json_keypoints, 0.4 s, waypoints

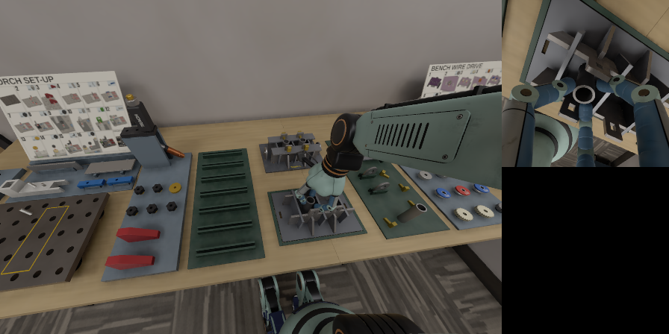R 281 -17 82, 0 8 -100, -1 -100 -8, 30, tips 0 -22 146, 21 12 146, -19 12 146. Base. Camera 60 199 536, 64 -9 -77, -14 -99 0
{"arm": {"points": [280.9, -25.9, 201.8, 281.6, 8.3, 84.1, 281.0, -41.6, 80.2], "thumb": [0.0, -22.2, 146.4], "index": [20.7, 12.2, 146.4], "middle": [-19.5, 11.9, 146.0]}, "base": [0.0, 0.0, 0.000]}

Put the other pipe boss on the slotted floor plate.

{"arm": {"points": [281.8, -49.0, 246.8, 282.6, -8.6, 129.5, 281.7, -71.0, 124.7], "thumb": [0.0, -28.9, 146.4], "index": [26.0, 14.7, 146.4], "middle": [-24.8, 14.5, 146.1]}, "base": [0.6, 0.6, -0.001]}
